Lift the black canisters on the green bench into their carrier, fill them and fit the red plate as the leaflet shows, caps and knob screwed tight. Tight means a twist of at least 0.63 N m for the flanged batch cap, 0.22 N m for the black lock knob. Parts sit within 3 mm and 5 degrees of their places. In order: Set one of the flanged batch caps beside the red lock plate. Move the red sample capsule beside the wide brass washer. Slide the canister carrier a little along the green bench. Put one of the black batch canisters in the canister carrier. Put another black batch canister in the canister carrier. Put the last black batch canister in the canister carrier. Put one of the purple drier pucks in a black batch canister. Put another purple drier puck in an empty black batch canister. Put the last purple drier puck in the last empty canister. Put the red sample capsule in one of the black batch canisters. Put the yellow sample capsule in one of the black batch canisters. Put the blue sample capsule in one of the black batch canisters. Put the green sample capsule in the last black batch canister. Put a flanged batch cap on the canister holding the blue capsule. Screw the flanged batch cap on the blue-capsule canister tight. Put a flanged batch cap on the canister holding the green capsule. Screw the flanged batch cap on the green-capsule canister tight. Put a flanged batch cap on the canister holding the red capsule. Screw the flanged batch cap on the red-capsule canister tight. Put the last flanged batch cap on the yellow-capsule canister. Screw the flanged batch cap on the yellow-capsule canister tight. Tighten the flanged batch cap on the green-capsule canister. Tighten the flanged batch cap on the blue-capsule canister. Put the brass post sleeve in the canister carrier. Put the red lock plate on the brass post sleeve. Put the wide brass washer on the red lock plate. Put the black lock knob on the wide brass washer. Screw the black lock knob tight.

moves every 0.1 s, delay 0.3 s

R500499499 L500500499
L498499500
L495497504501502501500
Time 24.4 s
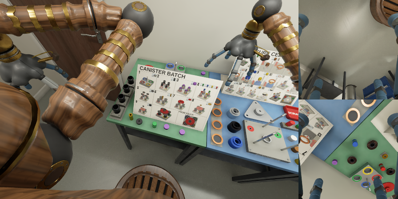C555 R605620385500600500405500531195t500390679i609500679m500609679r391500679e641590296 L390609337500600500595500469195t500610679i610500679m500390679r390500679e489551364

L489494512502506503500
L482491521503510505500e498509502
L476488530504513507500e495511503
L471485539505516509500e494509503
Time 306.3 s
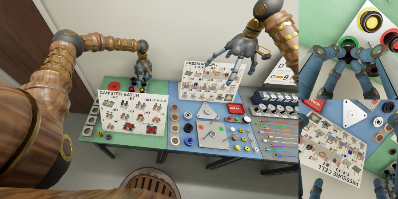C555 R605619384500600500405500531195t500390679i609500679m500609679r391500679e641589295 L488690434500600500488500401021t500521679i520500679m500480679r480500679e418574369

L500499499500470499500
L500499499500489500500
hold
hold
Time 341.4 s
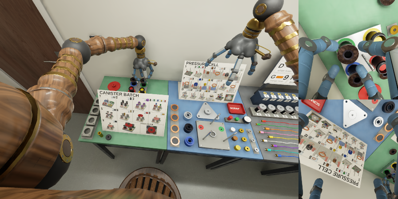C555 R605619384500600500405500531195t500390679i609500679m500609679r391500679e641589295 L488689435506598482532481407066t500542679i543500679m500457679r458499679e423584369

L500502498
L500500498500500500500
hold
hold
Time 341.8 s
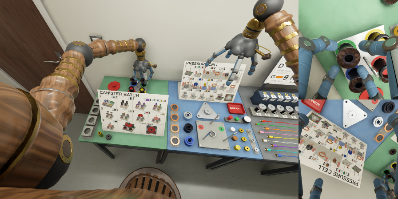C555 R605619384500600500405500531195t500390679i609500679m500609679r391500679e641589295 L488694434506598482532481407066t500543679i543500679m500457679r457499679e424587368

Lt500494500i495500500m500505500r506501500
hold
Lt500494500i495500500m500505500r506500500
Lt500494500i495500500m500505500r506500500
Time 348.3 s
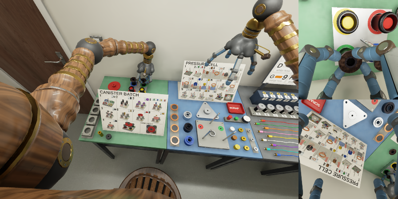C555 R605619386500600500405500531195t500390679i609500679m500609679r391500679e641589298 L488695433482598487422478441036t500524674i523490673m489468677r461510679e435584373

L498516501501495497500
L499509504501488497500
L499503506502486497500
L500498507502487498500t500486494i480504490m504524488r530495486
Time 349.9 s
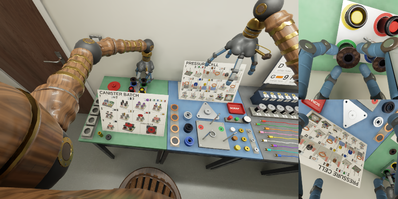C555 R605619384500600500405500531195t500390679i609500679m500609679r391500679e641589295 L488694434488598485437481425062t500541678i540497678m497459679r457503680e433585370

L498492500500457500500i499500500e496503498
L498498499500456500500e495507498
L498503498500456500500
L498506498500460499500
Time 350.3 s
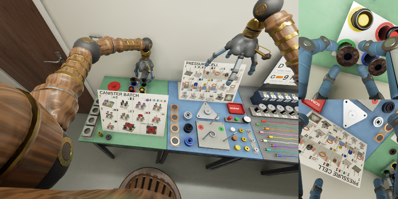C555 R605619384500600500405500531195t500390679i609500679m500609679r391500679e641589295 L488691434494598482469481407063t500541679i542500678m500459679r458501679e430583370

L498505499500475499500e497506498
L500504499t500497500i498500500m500503500r502500500
Lt500495500i496500500m500505500r505500500
Lt500495500
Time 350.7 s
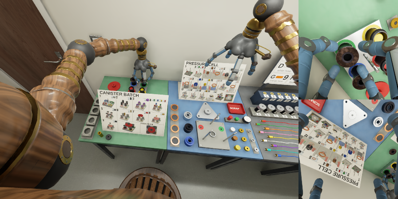C555 R605619384500600500405500531195t500390679i609500679m500609679r391500679e641589295 L488693434506598481530481406063t500541679i541500678m500458679r458500679e424585369

L499499499t500495500i496500500m500505500r505500500
Lt500495500i496500500m500505500r505500500
Lt500495500i496500500m500505500r505499500
Lt500498500i496500500m501500500r500499500
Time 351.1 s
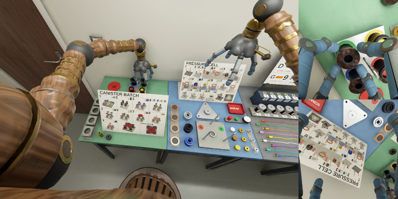C555 R605619384500600500405500531195t500390679i609500679m500609679r391500679e641589295 L488694434506598482532481407054t500536679i538500678m500463679r463500679e424586369

Lt500496498i495500498m500506497r506500497
Lt500487494i482500492m500520491r520500491
Lt500479489i471500485m500532484r531500484
Lt500477488i468500482m500534481r534500481
hold
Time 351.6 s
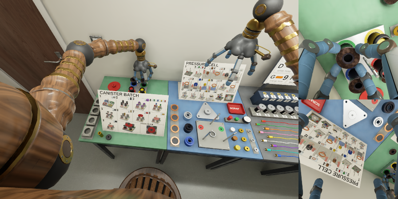C555 R605619384500600500405500531195t500390679i609500679m500609679r391500679e641589295 L488694435506598482532480407047t500532679i535500678m500465679r465500679e425586369

Lm500529483r533497482
hold
hold
L500503498
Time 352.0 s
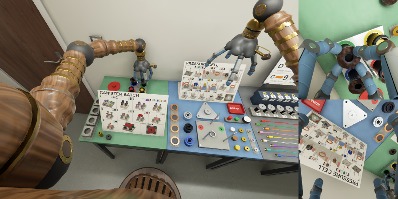C555 R605619385500600500405500531195t500390679i609500679m500609679r391500679e641589295 L488694434506598481532480407037t500527676i533501678m500471677r467503678e425586369

L501508496
L501512494
L502516493
L502520491
L503523490
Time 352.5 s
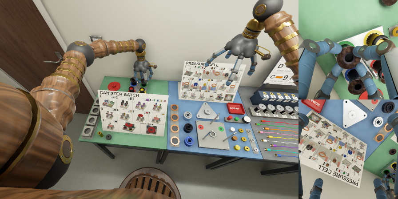C555 R605619385500600500405500531195t500390679i609500679m500609679r391500679e641589296 L488695434507598481532480407036t500527676i533501677m499471677r467503678e425587369

L503524491
hold
hold
L502523491501508501500
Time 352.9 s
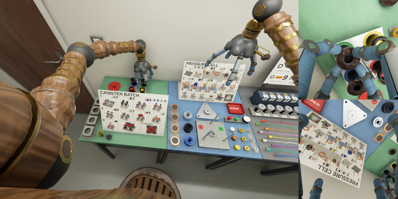C555 R605619385500600500405500531195t500390679i609500679m500609679r391500679e641590297 L489695435507598481532480407036t500525675i533499677m499469677r467501678e425588370

L502523491501516501500
L501523491501519501500
L500523491501520501500e512510500
L499523491501520500500e511509500
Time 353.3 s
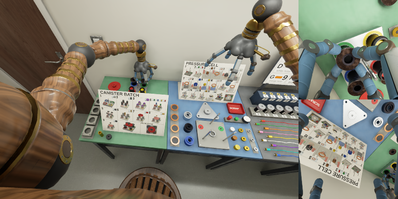C555 R605619386500600500405500531195t500390679i609500679m500609679r391500679e641590297 L489695435505598481525480405036t500525674i531498676m497469677r465502678e427588370

L498523492501519500500t500485493i475506487m509531484r537494481
L498523492501515500500
L498523493501511500500
L498523493501509500500
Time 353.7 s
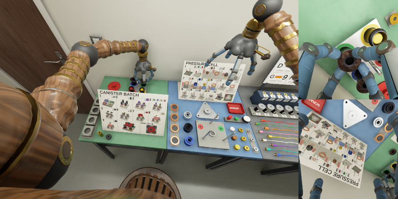C555 R605619386500600500405500531195t500390679i609500679m500609679r391500679e641589297 L489695434500598480499480402036t500524674i527492674m489469676r463507679e430587371

L498523493501509500500
L498523493502509500500
L497523493502509500500
L497523494501509500500
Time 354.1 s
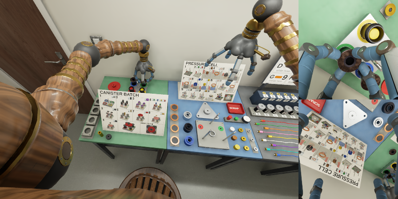C555 R605619386500600500405500531195t500390679i609500679m500609679r391500679e641589297 L489695434498598480486480403036t500524674i527492673m488469676r463508679e431588371

L497523494501510500500
L496522494502510500500
L496522494502510500500
L496522494502510499500
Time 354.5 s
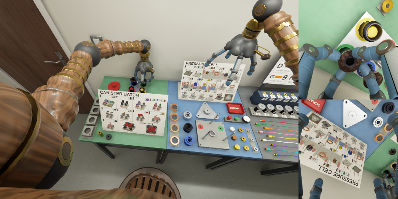C555 R605619386500600500405500531195t500390679i609500679m500609679r391500679e641589297 L489695434495598480478479405036t500524674i526490673m486469676r462509679e432588372

L496522494502510499500
L496522494502515499500e503508500
L496523494501520499500e505507499
L497522494501521499500
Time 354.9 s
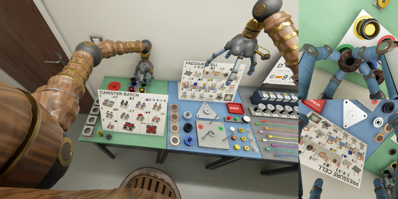C555 R605619386500600500405500531195t500390679i609500679m500609679r391500679e641589297 L488695434493598481468480407036t500524674i526490673m486469676r462509679e432587371

L497522495502521499500
L496522495502521499500
L496522495502520499500
L497522495501516498500
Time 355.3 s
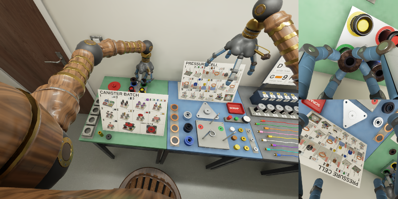C555 R605619386500600500405500531195t500390679i609500679m500609679r391500679e641589297 L488695434489598483447479418036t500524674i526490673m486469676r463510679e434586372

L497522495501511498500
L497522495501509498500
L496522495501509498500
L497522495501509498500
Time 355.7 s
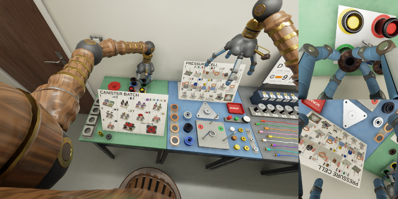C555 R605619386500600500405500531195t500390679i609500679m500609679r391500679e641589297 L488695434485598486430479432036t500524674i526490673m486469676r463510679e434585372

L497522495501509498500e498508498
hold
hold
hold
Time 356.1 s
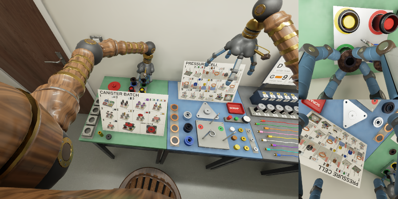C555 R605619386500600500405500531195t500390679i609500679m500609679r391500679e641589297 L488695434483598487424479439036t500524674i526490673m486469676r463510679e434584372

L498516499501495497500
L499509502501488497500
L500503504501486497500
L500498505501487498500t500488494i480504491m504523489r528495487
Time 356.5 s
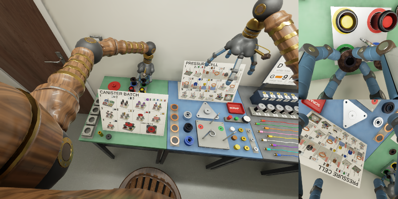C555 R605619386500600500405500531195t500390679i609500679m500609679r391500679e641589297 L488695434483598488423479440036t500525674i526491673m487469676r463509679e434584372

L500497503502492498500t500495497i491499496m499508496r509499496
Lt500499499i497496498m496499499r498502500
Lt500500499i498497498m496499499r497502500
Lt500501500m497499499r497501500
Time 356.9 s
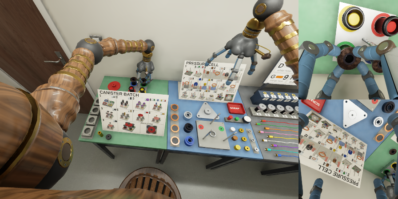C555 R605619385500600500405500531195t500390679i609500679m500609679r391500679e641589295 L488694434486598483437478426037t500527676i532496677m495470677r466507679e435585371

L500499499t500502500i500499499m499499499r498500500
Lt500507501i505501500m501495499r495498500
Lt500511502i510504502m505492501r497495500
Lt500510503i512505503m508493502r498494500
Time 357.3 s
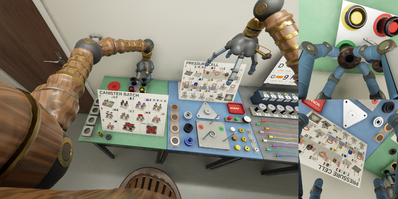C555 R605618384500600500405500531195t500390679i609500679m500609679r391500679e641589295 L488693434488598485437481425041t500528675i531493676m490467677r461509679e433584371

Lt500507502i507505502r500495499
L500499499500497500500i502503502m504498501r500497500
L499495499500481500500t500502501i499502501m502499500r500498500e506501500
L499491499500464500500e502500500
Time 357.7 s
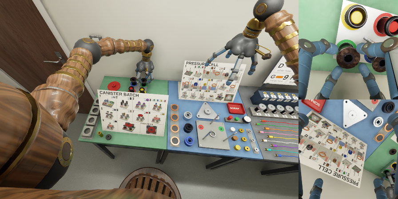C555 R605619384500600500405500531195t500390679i609500679m500609679r391500679e641589295 L488693434488598486437481425060t500539678i541497678m496459678r458503679e433584370

L498492500500457500500m501500500e498503499
L498497499500456499500e494506499
L497502498500456499500
L498505498500459500500
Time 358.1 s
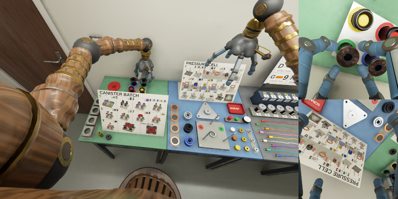C555 R605619384500600500405500531195t500390679i609500679m500609679r391500679e641589295 L488691434494598482469481407064t500541679i542500679m499458679r458501679e430584370

L499506498500475500500
L500505498t500497500i497500500m500502500r503499500
Lt500495500i495500500m500505500r506499500
L500500499t500495500i495500500
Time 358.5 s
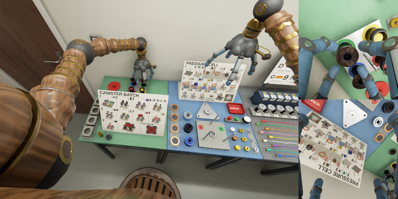C555 R605619384500600500405500531195t500390679i609500679m500609679r391500679e641589295 L488693434505598482530481407064t500541679i541500679m500458679r458501679e424586369

Lt500495500i495500500m500505500r506500500
Lt500495500i495500500m500505500r506500500
Lt500495500i495500500m500505500r501500500
Lt500495500i499500500m501500500
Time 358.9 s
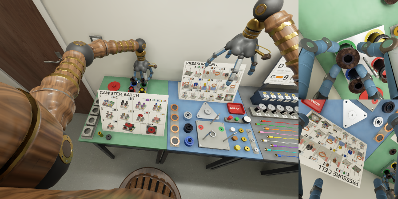C555 R605619384500600500405500531195t500390679i609500679m500609679r391500679e641589295 L488694434506598482532481407054t500536679i537500679m500463679r463500679e424586369

Lt500495498i492500497m500508497r510500496
Lt500487493i479500490m500521490r524500489
Lt500479488i467500482m500533482r535500481
Lt500478488i465500480m500535481r536500480
Lm500531482
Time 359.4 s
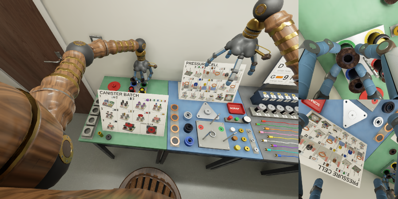C555 R605619385500600500405500531195t500390679i609500679m500609679r391500679e641589295 L488694434506598482532481407047t500532679i534500679m500465679r465500679e424586369

Li466498481m500529483
hold
hold
L500503498
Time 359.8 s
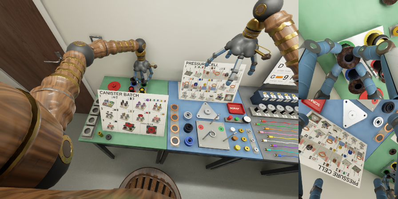C555 R605619385500600500405500531195t500390679i609500679m500609679r391500679e641589295 L488694434506598481532480407037t500527676i533502679m500470677r467502679e425587369

L500508496e506503500
L501512494
L502516493
L502520492
L502523491
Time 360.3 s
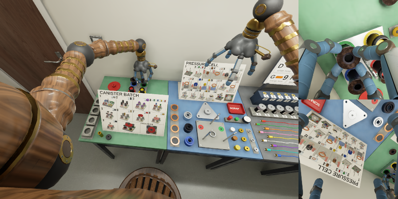C555 R605619385500600500405500531195t500390679i609500679m500609679r391500679e641589296 L488694434506598481532480407036t500526676i533501678m500470677r467502679e425586370

L502524491
hold
hold
L502523492501508500500
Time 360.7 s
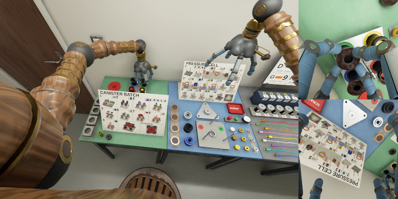C555 R605619385500600500405500531195t500390679i609500679m500609679r391500679e641590297 L489695434506598482532480407036t500525674i533500678m500469676r467500678e425587370

L502523492501516500500
L501523491501518501500
L500523491501519501500e514510501
L499523491501520501500
